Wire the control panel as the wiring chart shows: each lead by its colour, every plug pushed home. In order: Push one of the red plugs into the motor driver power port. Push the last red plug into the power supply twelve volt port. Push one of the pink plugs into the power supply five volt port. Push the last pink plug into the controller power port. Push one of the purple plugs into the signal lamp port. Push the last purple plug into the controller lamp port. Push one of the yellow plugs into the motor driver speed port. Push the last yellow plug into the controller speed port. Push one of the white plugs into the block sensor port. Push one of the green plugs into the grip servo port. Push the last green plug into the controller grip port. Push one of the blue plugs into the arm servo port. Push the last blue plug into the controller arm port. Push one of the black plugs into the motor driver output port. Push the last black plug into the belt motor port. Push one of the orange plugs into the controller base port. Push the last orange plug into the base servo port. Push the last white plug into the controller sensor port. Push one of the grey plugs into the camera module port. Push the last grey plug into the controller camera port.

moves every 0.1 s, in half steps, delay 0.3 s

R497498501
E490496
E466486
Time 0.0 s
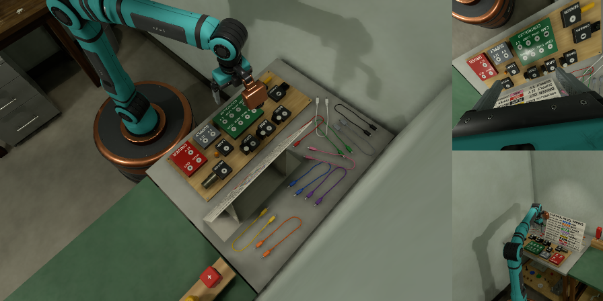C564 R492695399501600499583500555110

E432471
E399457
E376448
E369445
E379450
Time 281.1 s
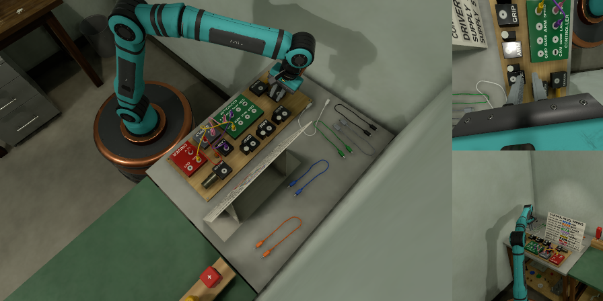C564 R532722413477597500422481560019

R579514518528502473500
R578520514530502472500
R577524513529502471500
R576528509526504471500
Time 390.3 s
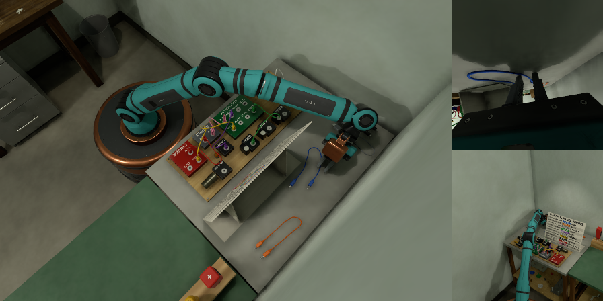C564 R574755352448565444573500432020

R475494472499488501500
R473494473497488500500
R475496474498490501497
R477496475498492501500
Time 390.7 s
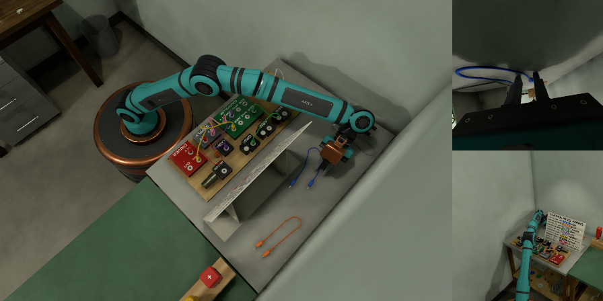C564 R571755349450564442576500435024

R480496478
R483498481
R484496482
R485496484
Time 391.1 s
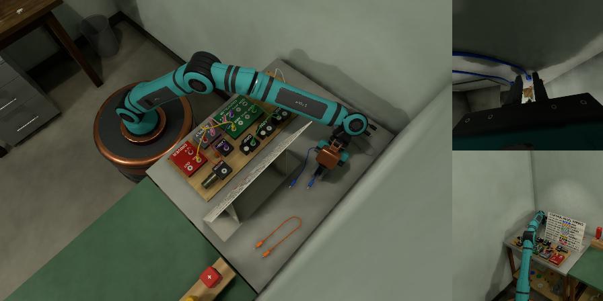C564 R567755344453563438580500440021

R489496488
R491496492
hold
hold
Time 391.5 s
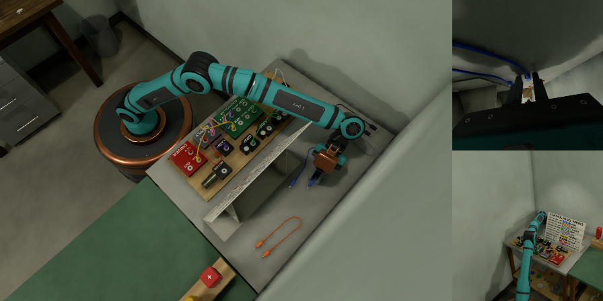C564 R564755341453563438580500440021

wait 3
R494498499
R492498496
R490498493
R491498492500500497500
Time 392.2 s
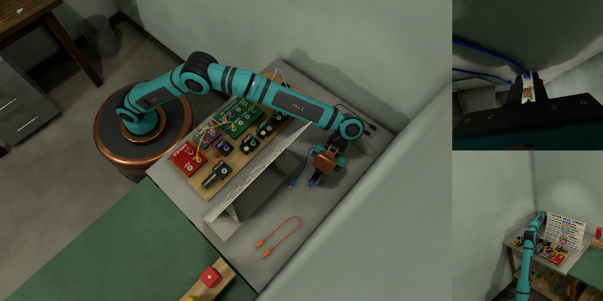C564 R564755340453563438580500440021

hold
hold
R497496500
R497496500500500500479
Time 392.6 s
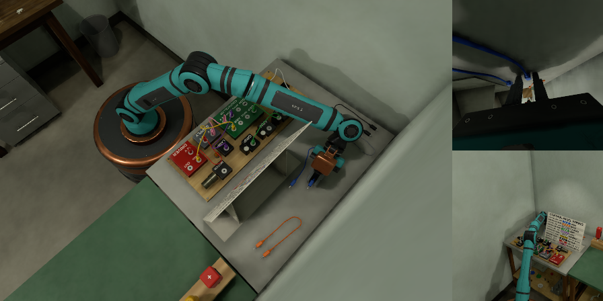C564 R563755339454563438580500440021

hold
hold
hold
hold
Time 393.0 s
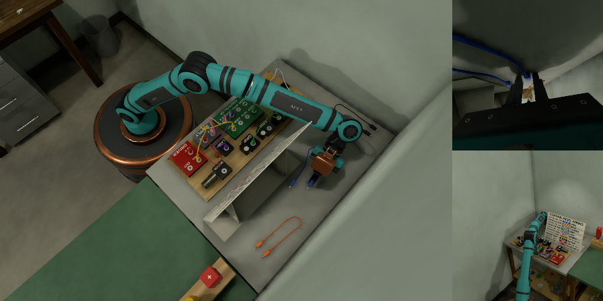C564 R562755338454564438580499440020

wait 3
R498496501
R500492503
R501486504
R502478506
R503472508
R504466509
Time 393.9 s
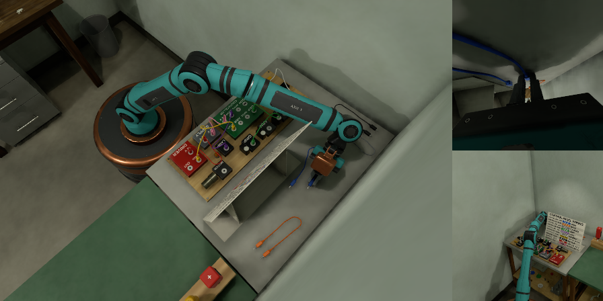C564 R563755339454564438580499440011

R507460512500498500500
R512454516500494500500
R517448520500488500500
R522446523500484500500
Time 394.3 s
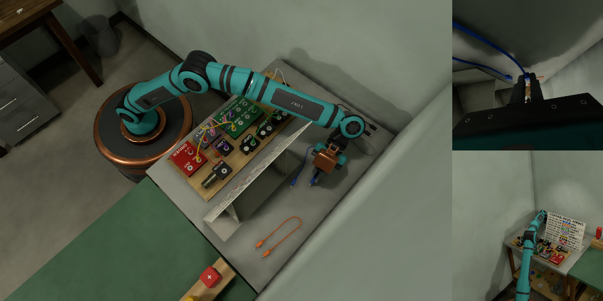C564 R564750340454564438580499440011

R528444527500478500500
R531440530500474500500
R533438531500470500500
R535436533499468498500
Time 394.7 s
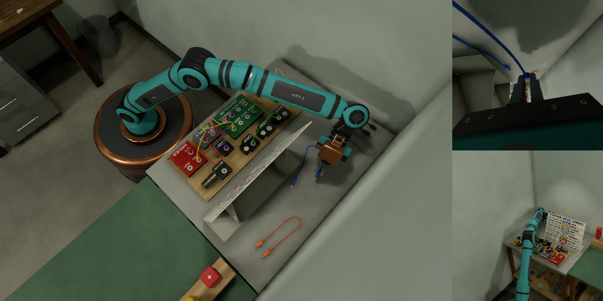C564 R567743343458564436583500445011

R537436535499468498500
R539436535499468498500
R537440535500468500500
R536446539500468500500
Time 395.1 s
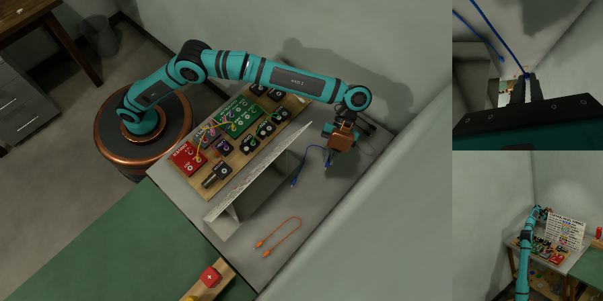C564 R574731349471564428593500463011

R533450541500468500500
R534454544500466498500
R533460545500466498500
R533464547500468498500
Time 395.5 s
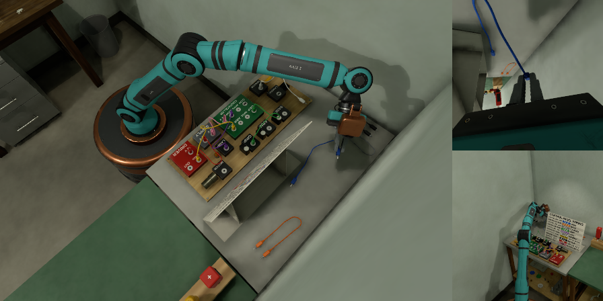C564 R580722355484564424598500480011

R532464546500468500500
R532464546500468500500
R532464548500468500500
R529464547500468498500
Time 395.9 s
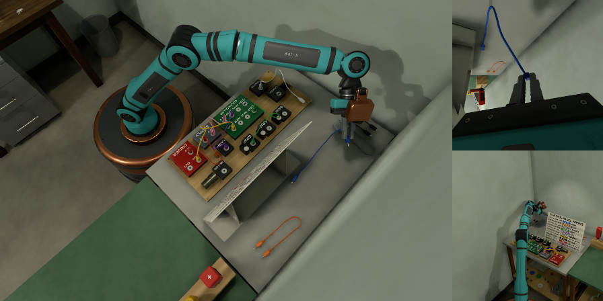C564 R587715363500563423600500500011

R527466547500470498500
R524470544502470498500
R522474543502472500500
R519472539502474501500
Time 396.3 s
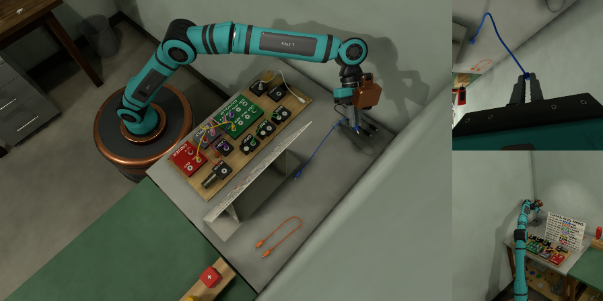C564 R594708373517563424597500522011

R516474538502476501500
R514478536502478501500
R511480533503478499500
R510480534503478499500
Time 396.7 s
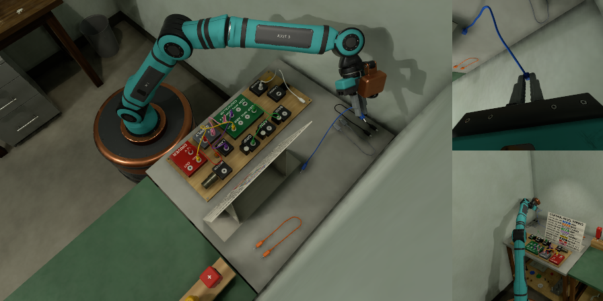C564 R598704381529564429592501539011

R510478532503478499500
R511478534502478501500
R511480535502478501500
R511482534502480501500
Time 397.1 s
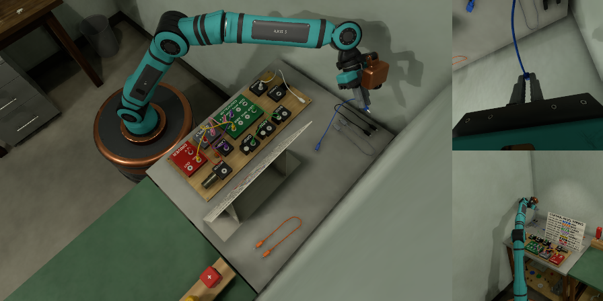C564 R601701387539565435586500551011

R511482533502480501500
R510482530502482501500
R507484526503484500500
R503486521503488500500
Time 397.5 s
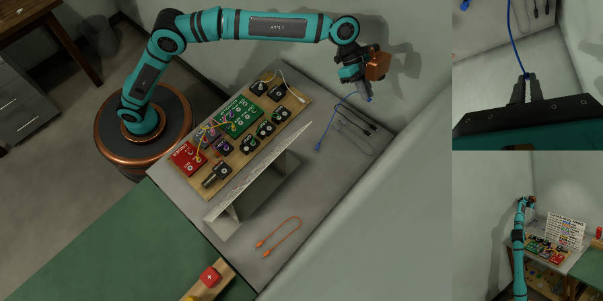C564 R603698392545566440579500561011

R501488514503492500500
R499492510501494501500
hold
hold
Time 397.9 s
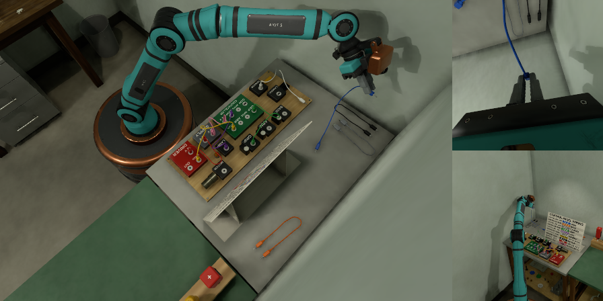C564 R605696397551567446572500569011

hold
hold
hold
hold
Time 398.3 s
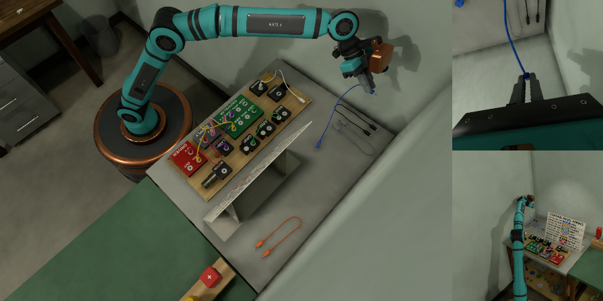C564 R605695398552568448571500571011

hold
hold
hold
hold
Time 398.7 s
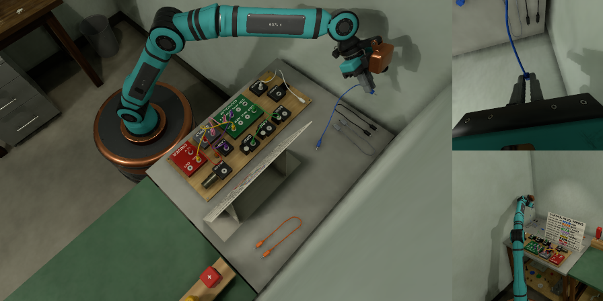C564 R605695398552568448571500570011

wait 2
R496498501
R494500503
R489506503
R484510504497498503500
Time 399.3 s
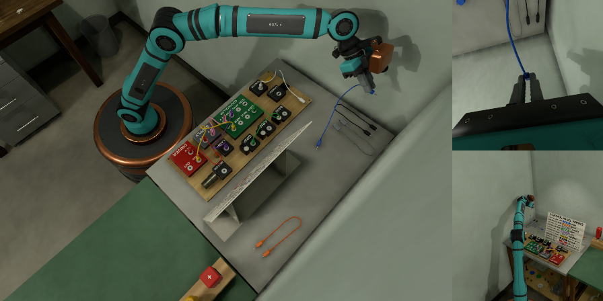C564 R605695398552568448571500570011

R479518504497496508500
R476522507496494516500
R473528507494492523500
R470528507491488528500
